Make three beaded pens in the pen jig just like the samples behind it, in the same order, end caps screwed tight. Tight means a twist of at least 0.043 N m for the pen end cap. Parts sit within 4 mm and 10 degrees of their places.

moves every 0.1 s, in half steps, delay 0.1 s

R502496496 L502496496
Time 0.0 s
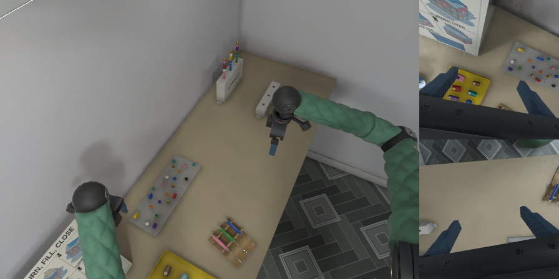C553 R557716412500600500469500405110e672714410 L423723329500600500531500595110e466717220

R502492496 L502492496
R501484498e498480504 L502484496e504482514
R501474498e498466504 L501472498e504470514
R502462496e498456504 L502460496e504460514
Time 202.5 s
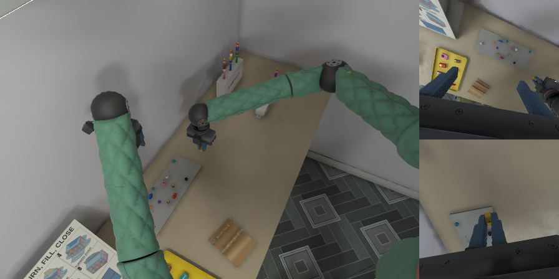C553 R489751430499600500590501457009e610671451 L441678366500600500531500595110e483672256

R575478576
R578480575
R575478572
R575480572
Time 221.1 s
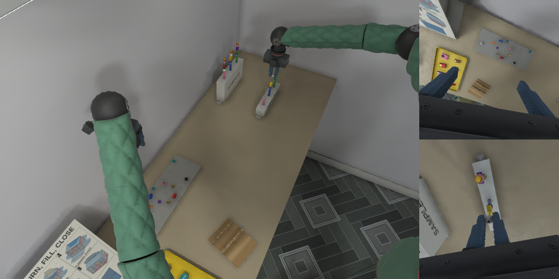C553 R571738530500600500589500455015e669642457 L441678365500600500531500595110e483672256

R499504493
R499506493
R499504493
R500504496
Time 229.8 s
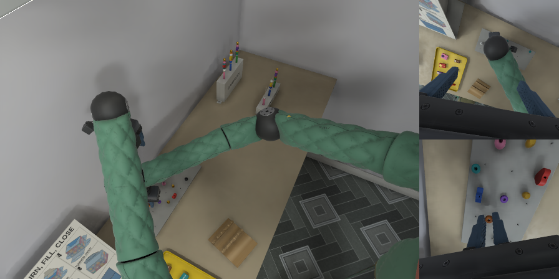C553 R434772372499600500600501497014e553689410 L440678366500600500531500595110e483672257

R504474497
hold
hold
R501496498
R504494502
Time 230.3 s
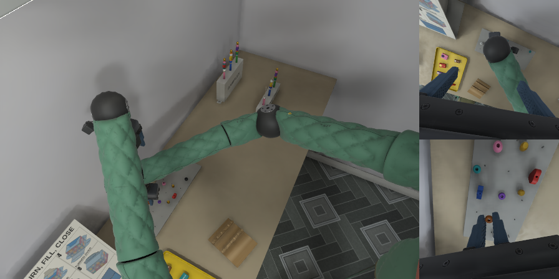C553 R434768372500600500600500497014e553687412 L440678365500600500531500595110e483672256

R518492514502502501500
R537488529502504501500
R558482549500504500500
R569478562498506499500
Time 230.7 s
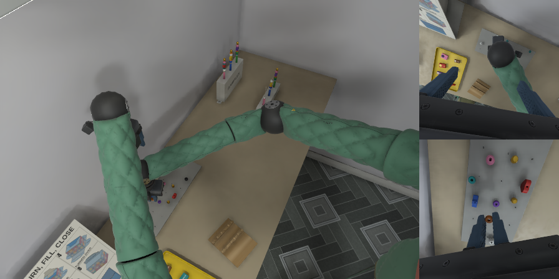C553 R440767377499600501600501495014e557686416 L440678366500600500531500595110e483672257

R576478570500506500500e560490553
R575480567500506500500e560486550
R573480564500506500500e556488543
R575480567501506498500
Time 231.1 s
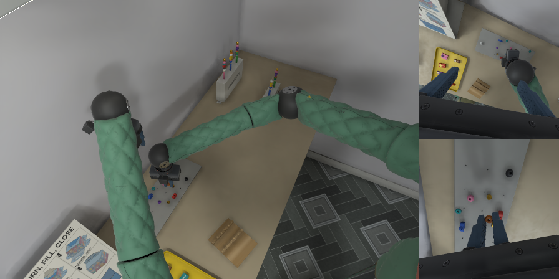C553 R456763392499600500600501491014e572683430 L441678366500600500531500595110e483672256

R573480566498506499500
R577480568498506499500
R577480568500506500500
R576478565501506498500
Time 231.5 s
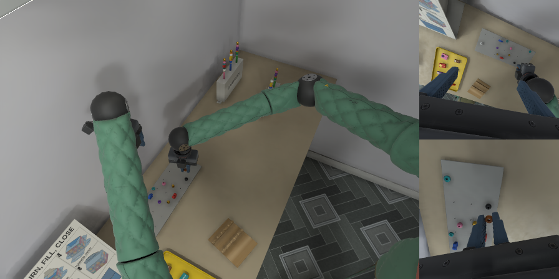C553 R472759407499600500599501486014e590679441 L440678365500600500531500595110e483672256

R575476567501506498500e561476530
R575476567500506500500e562474528
R575476567500506500500e564476525
R575478567500506500500
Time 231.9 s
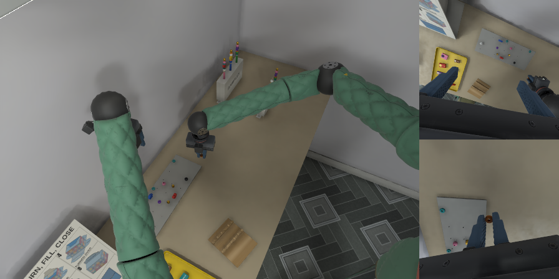C553 R489755423499600500598501482014e608672450 L441678366500600500531500595110e483672256

R576478570500506500500
R577480568498506499500
R575480567500506500500
R574478569501506498500
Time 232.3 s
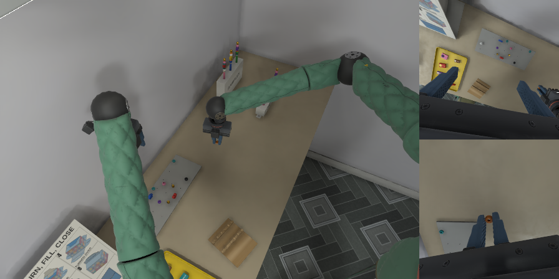C553 R505751438499600500597501477014e626666455 L441678366500600500531500595110e483672256

R573478566501506498500
R577478568500506500500
R574478565500506500500
R575476567500506500500
